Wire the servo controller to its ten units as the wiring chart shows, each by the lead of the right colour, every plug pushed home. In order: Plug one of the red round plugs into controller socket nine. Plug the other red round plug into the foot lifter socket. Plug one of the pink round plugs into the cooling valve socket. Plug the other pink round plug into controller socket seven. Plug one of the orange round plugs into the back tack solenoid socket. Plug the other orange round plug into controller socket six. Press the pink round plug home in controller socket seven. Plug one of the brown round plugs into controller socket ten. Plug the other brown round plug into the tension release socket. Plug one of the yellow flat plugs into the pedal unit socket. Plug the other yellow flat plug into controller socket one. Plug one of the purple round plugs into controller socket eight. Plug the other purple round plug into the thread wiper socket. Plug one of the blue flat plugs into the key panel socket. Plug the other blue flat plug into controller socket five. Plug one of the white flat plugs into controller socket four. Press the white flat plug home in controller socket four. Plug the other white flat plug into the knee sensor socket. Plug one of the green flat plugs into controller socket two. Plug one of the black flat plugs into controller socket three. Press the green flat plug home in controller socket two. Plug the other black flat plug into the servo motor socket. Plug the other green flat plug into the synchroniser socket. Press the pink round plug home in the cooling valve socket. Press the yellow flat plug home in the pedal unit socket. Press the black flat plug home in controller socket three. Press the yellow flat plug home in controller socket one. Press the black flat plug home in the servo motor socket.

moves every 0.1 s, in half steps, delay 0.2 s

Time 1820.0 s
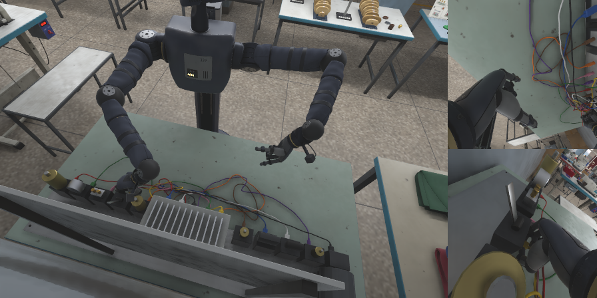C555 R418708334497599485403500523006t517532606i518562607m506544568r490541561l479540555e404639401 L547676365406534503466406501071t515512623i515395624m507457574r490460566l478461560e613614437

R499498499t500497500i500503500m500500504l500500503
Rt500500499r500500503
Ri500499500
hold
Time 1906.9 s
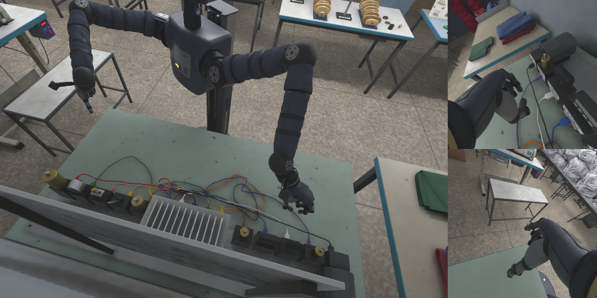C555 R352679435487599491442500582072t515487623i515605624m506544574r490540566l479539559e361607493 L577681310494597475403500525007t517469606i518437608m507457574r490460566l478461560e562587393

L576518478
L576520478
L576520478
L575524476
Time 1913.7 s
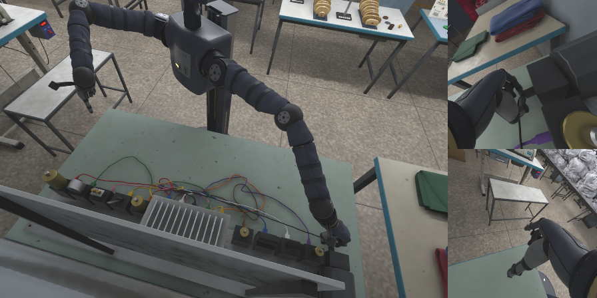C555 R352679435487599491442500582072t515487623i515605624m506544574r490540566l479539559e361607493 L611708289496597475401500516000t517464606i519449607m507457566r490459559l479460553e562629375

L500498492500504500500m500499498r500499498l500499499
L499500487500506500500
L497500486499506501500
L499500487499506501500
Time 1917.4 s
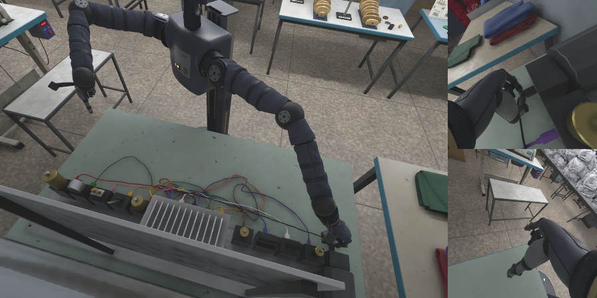C555 R352679435487599491442500582072t515487623i515605624m506544574r490540566l479539559e361607493 L612708289494597475403500525000t517464606i519450608m507456563r490458556l478459551e563627376

L503496506
hold
R500498506 L501496504
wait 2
Lt502486492r500499500
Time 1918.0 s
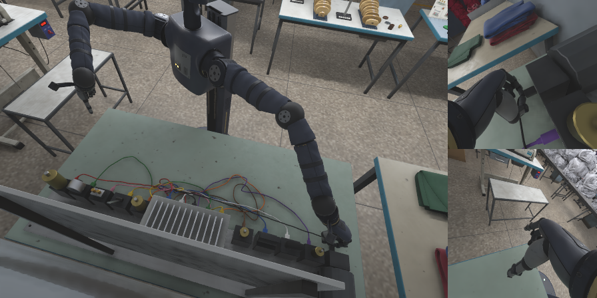C555 R352679435487599491442500582072t515487623i515605624m506544574r490540566l479539559e361607493 L612708290494597475403500525000t517464606i519449608m507456563r490458556l478459551e563627376

Lt501492496i501506495m500500503r500500503l500500501
Lt501500500i499494499m499501508r500502508l501501505
Lt500504501i499489500m499500507r500501505l501502507
L506494506t499505501i498489501m500500504r500501503l500502506
L506490503i499493501m500500502r500500502l500501504
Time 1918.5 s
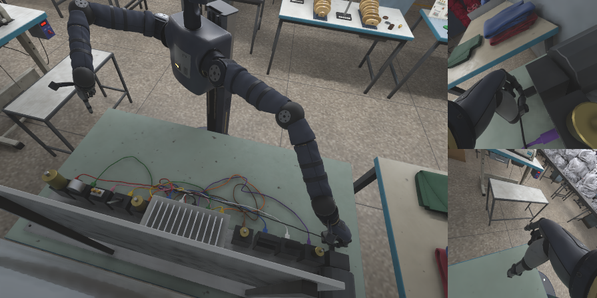C555 R352679435487599491442500582072t515487623i515605624m506544574r490540566l479539559e361607493 L612708290494597475403500525000t518465606i519446607m506457569r490459561l479460554e563627376

R500500500 L504486501i500498500m500500502
L503480503m500500502r500500502
L503472509500498500500t499499498i500501500m500500502r500500502
L504464513m500500502
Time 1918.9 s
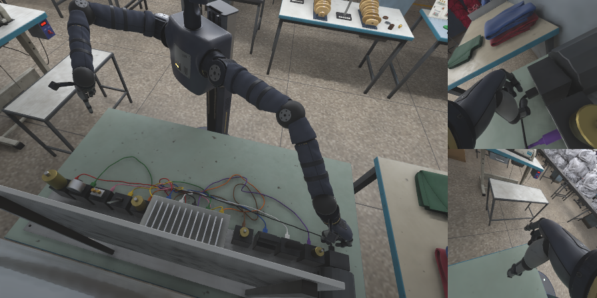C555 R352679435487599491442500582072t515487623i515605624m506544574r490540566l479539559e361607493 L612706290494597475403500525009t518470608i518437608m506456572r490459564l479461560e564625376

L503462520500498500500t500499499
L503462523500498500500t500499500
L506466525
L507472527
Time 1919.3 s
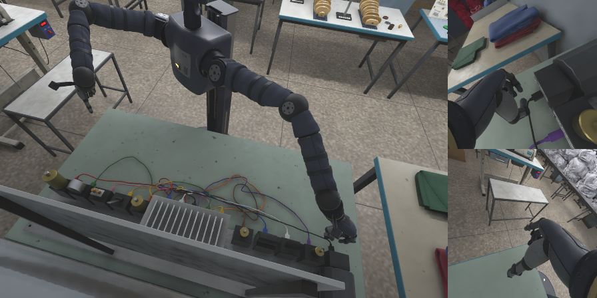C555 R352679435487599491442500582072t515487623i515605624m506544574r490540566l479539559e361607493 L613699293495597475403501523007t517469606i518438608m506456574r490459566l479461560e565616380

L507480524
L504488516
L503494509
hold
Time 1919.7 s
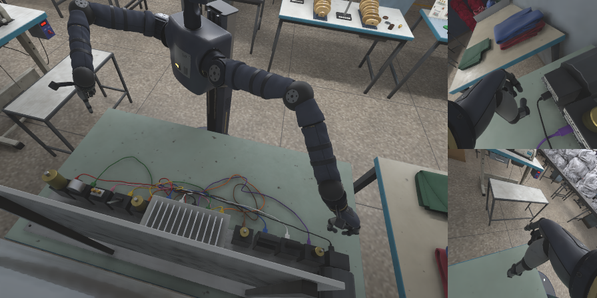C555 R352679435487599491442500582072t515487623i515605624m506544574r490540566l479539559e361607493 L614694298495597475403501523007t517469606i518438608m506456574r490459566l479461560e566610383

hold
hold
L499502499
L499504496
L497506494500498500500
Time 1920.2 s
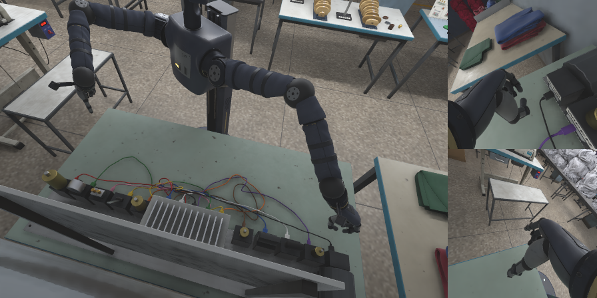C555 R352679435487599491442500582072t515487623i515605624m506544574r490540566l479539559e361607493 L615693299494597475403500523007t517469606i518438608m506456574r490459566l479461560e566609383

L499506493
L499506493500498500500
L499508493
L497508494
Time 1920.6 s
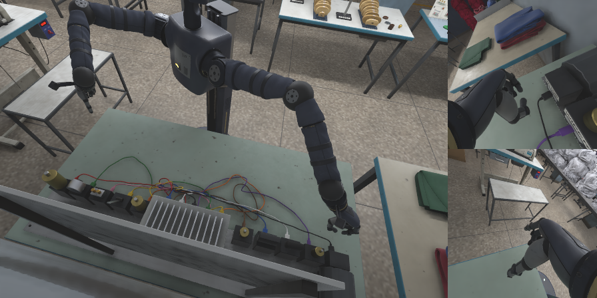C555 R352679435487599491442500582072t515487623i515605624m506544574r490540566l479539559e361607493 L614695297495597475402500522007t517469606i518438608m506456574r490459566l479461560e566612382

L496508493500498500500
L496508493
L496508493
L496506493
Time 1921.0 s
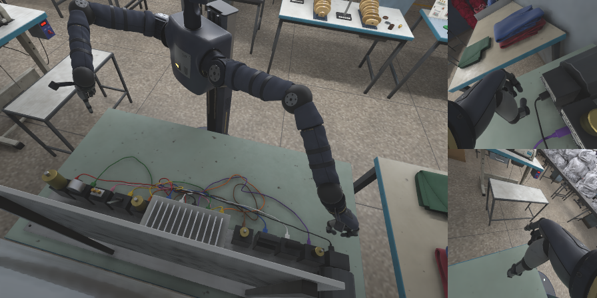C555 R352679435487599491442500582072t515487623i515605624m506544574r490540566l479539559e361607493 L614696296495597475402500521007t517469606i518438608m506456574r490459566l479461560e566613381

L496508493500498500500
L496508493
L496508493
L497508491500498500500
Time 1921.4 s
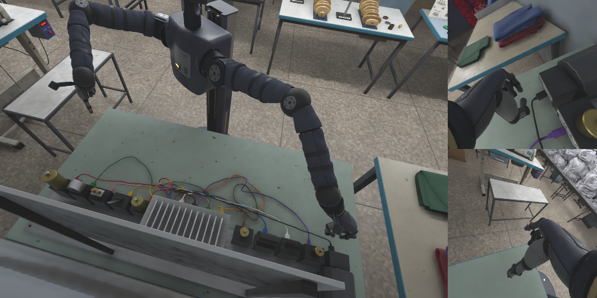C555 R352679435487599491442500582072t515487623i515605624m506544574r490540566l479539559e361607493 L613698294495597475402500520007t517469606i518438608m506456574r490459566l479461560e565616379

L496508493
L496508493
L496508493
L497508494500498500500
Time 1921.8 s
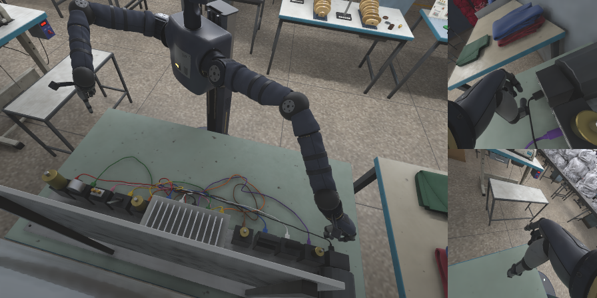C555 R352679435487599491442500582072t515487623i515605624m506544574r490540566l479539559e361607493 L612700292495597475402500519007t517469606i518438608m506456574r490459566l479461560e564619378

L499508496
L499510496
L496510496
L497510497
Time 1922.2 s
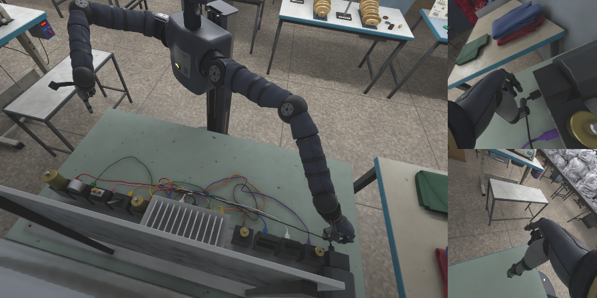C555 R352679435487599491442500582072t515487623i515605624m506544574r490540566l479539559e361607493 L611702291495597475402500518007t517469606i518438608m506456574r490459566l479461560e564622377

L500510497
L500510497
L499512499
L499512499
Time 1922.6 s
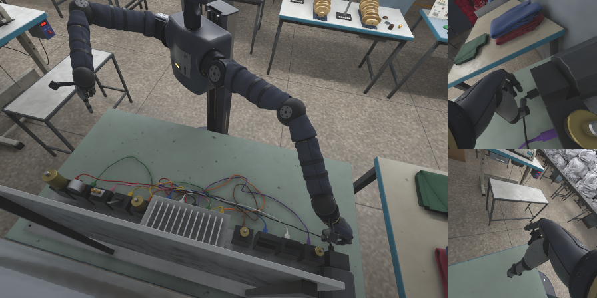C555 R352679435487599491442500582072t515487623i515605624m506544574r490540566l479539559e361607493 L611704290495597475402500518007t517469606i518438608m506456574r490459566l479461560e563624376

L501510499
L501510499
L499510499
L499508499
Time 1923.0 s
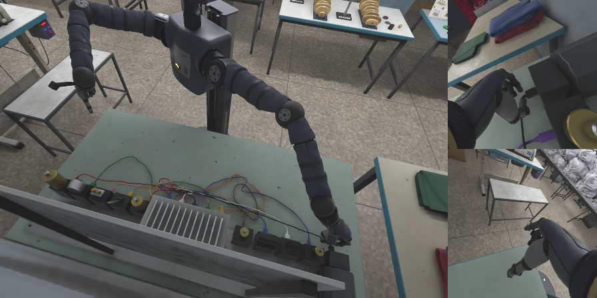C555 R352679435487599491442500582072t515487623i515605624m506544574r490540566l479539559e361607493 L611707290495597475402500518007t517469606i518438608m506456574r490459566l479461560e563626375

hold
L500500500
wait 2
Lt500495500i500505500
hold
Li501505500
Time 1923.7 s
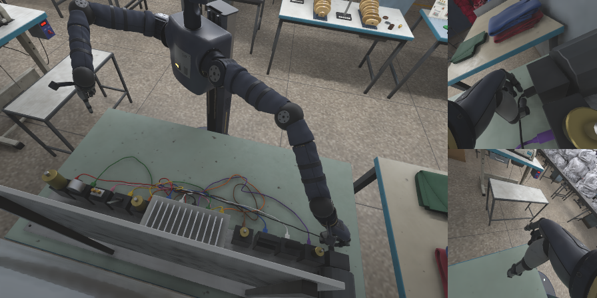C555 R352679435487599491442500582072t515487623i515605624m506544574r490540566l479539559e361607493 L611708290495597475402500518006t517468606i518438608m506456574r490459566l479461560e562627375

Lt500503500i501505500
Li500505500
Li500505500
Li500505499
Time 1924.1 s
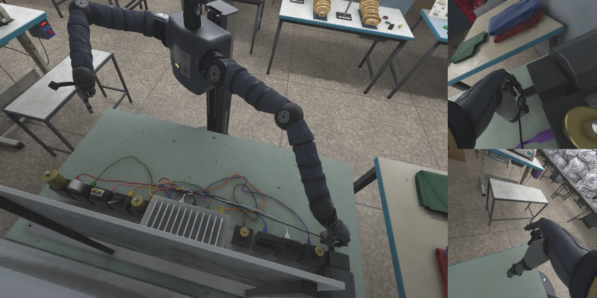C555 R352679435487599491442500582072t515487623i515605624m506544574r490540566l479539559e361607493 L611708290495597475402500518001t517467607i519445608m506456574r490459566l479461560e562627375

Li501505498
Lt500498499i500502498
L499498499t501493497i501505496m500500498r500500498l500499498
Lt501492497i501506496m500500497r500500497l501500497
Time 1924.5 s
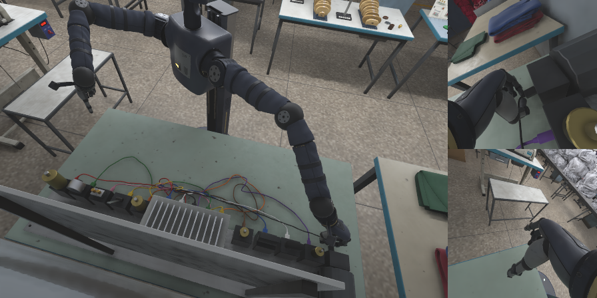C555 R352679435487599491442500582072t515487623i515605624m506544574r490540566l479539559e361607493 L611708290495597475402500518001t517469606i519449608m506456574r490459566l479461560e562627375

Lt501493497m500500497l501500497
Lt501492496i502508495m500500497r500500497l501500497
L501498499t501490496i502510494m500500497r500500497
Lt501489495i502512493m500500497r500500497l500500498
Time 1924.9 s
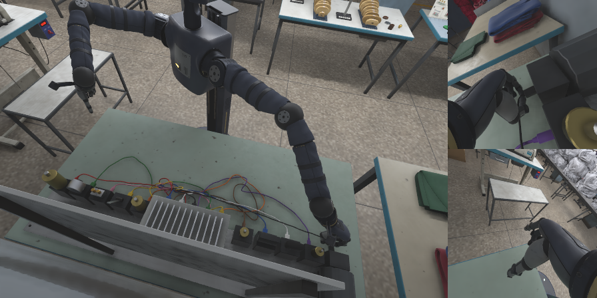C555 R352679435487599491442500582072t515487623i515605624m506544574r490540566l479539559e361607493 L611708290495597475402500518000t517465606i519449607m506456571r490459563l479461557e562627375

Lt502487494i503513492m500500497r500500497l500500498
Lt502485492i503514490m500500497l500500498
Lt502484491i503515489m500500497r500499497l500499498
Lm500500497
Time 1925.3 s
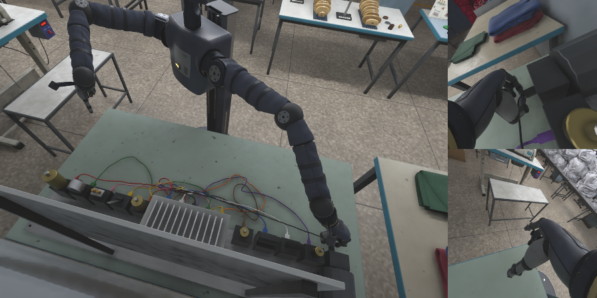C555 R352679435487599491442500582072t515487623i515605624m506544574r490540566l479539559e361607493 L611708290495597475402500518000t517465606i519450608m507456567r490459559l479461554e562628375

L499498496l500499499
L497498491500502500500m500499498r499499499l500499499
L499498487499504501500
L497498486499504501500
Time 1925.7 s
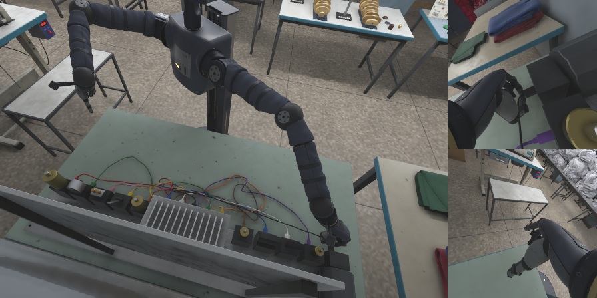C555 R352679435487599491442500582072t515487623i515605624m506544574r490540566l479539559e361607493 L611708290496597475402500518000t517465606i519450607m507456564r490459557l479459552e562628375

L497500486500506500500
L499500484500506500500
L499500484499506501500
R499502499 L497498483499506501500
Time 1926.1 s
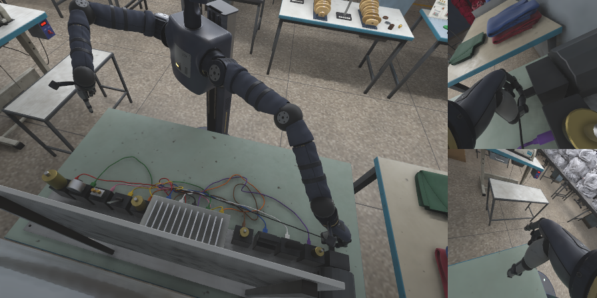C555 R352678435487599490442500582072t515487623i515605624m506544574r490540566l479539559e361607493 L611708289495597475402500521000t517465606i519450607m507455563r490458556l478459551e562629375

L496498482
hold
hold
L492498483
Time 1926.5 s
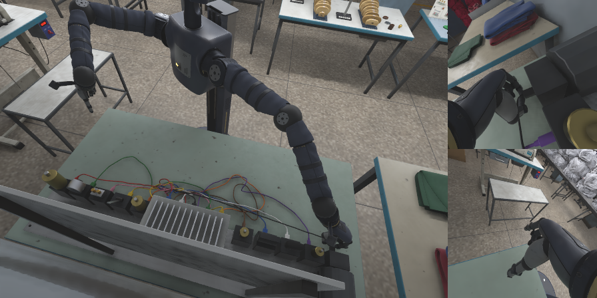C555 R352678436487599490442500582072t515487623i515605624m506544574r490540566l479539559e361607493 L612708288494597475403500523000t515464605i519450607m507455563r490458556l478459551e562630374

hold
L493496482
hold
hold
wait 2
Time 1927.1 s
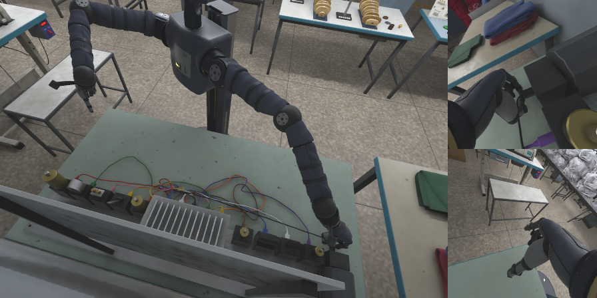C555 R352678436487599490442500582072t515487623i515605624m506544574r490540566l479539559e361607493 L612708288494597475403500523000t515464605i519450607m507455563r490458556l478459551e562631374

R499502493 L494498483
hold
hold
L492496483
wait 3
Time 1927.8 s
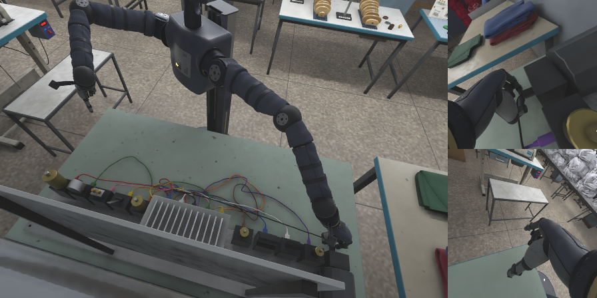C555 R352678436487599490442500582072t515487623i515605624m506544574r490540566l479539559e361607493 L612708288494597475403500524000t515464605i519450607m507455563r490458556l478459551e562630374

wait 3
L493496484
L494496489
L496496493
L494496494
L494496494
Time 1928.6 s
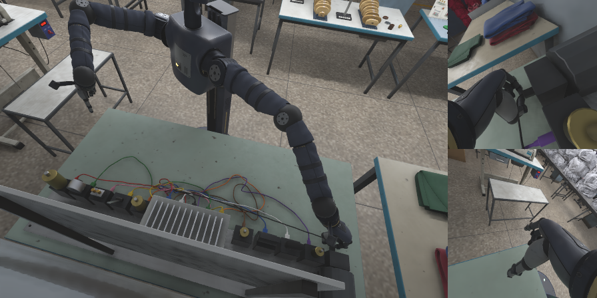C555 R352678436487599491442500582072t515487623i515605624m506544574r490540566l479539559e361607493 L612708288494597475403500524000t515464605i519450607m507455563r490458556l478459551e562629375

L496496496
hold
L499496499
R499500499
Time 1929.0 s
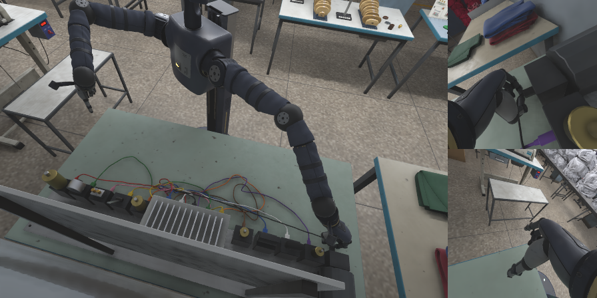C555 R352678435487599491442500582072t515487623i515605624m506544574r490540566l479539559e361607493 L611708289494597475403500524000t516463605i519450607m507455563r490458556l478459551e562629375

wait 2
L500498500500500500500 B500500500
hold
R500502500
hold
L500500500
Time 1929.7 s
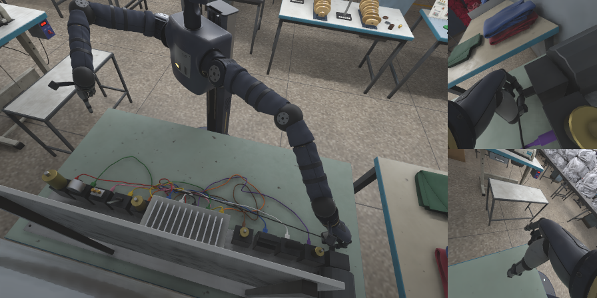C555 R352678435487599491442500582072t515487623i515605624m506544574r490540566l479539559e361607493 L612709289494597475403500524000t516463604i520451607m507455563r490458556l478459551e562628375

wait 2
L500498500
hold
Lt503487494i503513491m500500501r500499500
Lt502493498i501504496m500501504r500500503l500500502
Lt502501501i499492499m500501509r500501504l500501503
Lt501505503i498487501m500501506r500501505l500501505
